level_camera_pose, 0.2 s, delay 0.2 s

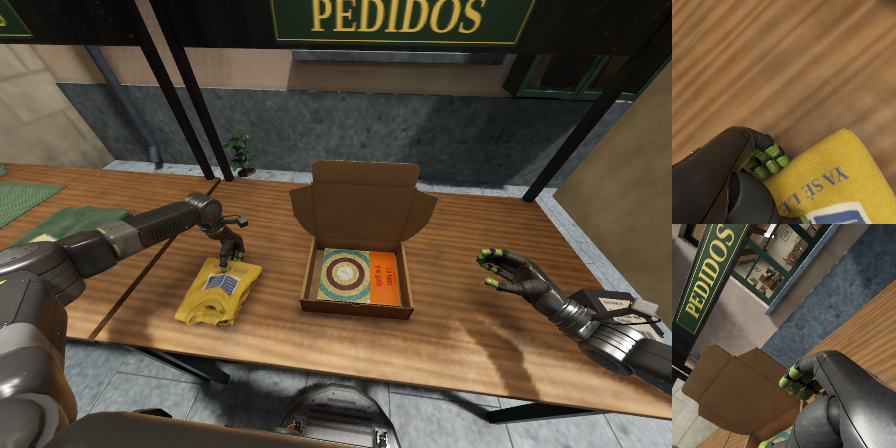R 343 430 279, -96 0 29, 29 0 96, 60, tips 15 9 125, 21 85 126, 4 84 125, -13 85 121, -27 87 109. L -338 611 411, -10 82 -56, -14 -57 -81, 54, tips 15 -12 124, 21 -81 125, 4 -81 125, -12 -82 121, -27 -82 109. Base. Camera 1463, 0 72 70, 100 0 0
R586607320404500529529500596060t500500500i500500500m500500500r500500500l500500500 L415653353490582444486443419054t500500500i500500500m500500500r500500500l500500500 B500500500

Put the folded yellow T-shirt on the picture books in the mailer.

R586607320404500529529500596061m500499500 L415655352490582444486443419041t500494500i500508500m500508500r499508500l500510500
